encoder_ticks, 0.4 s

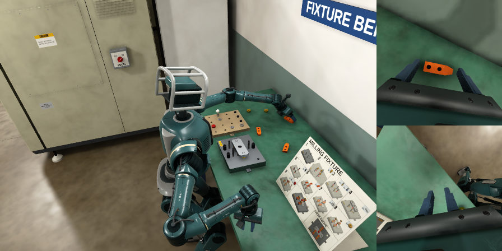R joints 123 107 -118 129 85 -99 -47, 271 -429 66, -1 0 -100, -95 32 1, 27. L joints 82 38 -89 52 62 -56 47, 709 405 35, 54 24 -81, 41 -91 0, 92. Torso joints 363. Base. Camera 125 -1096 1085, -6 82 -57, 99 -1 -11
3443,3268,710,3516,3020,921,1508,27,2978,2483,1036,2635,2752,1414,2582,92,363,0,0,2048

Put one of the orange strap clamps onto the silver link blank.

3443,3268,710,3516,3020,921,1508,27,2958,2479,1036,2628,2742,1433,2591,92,363,0,0,2048
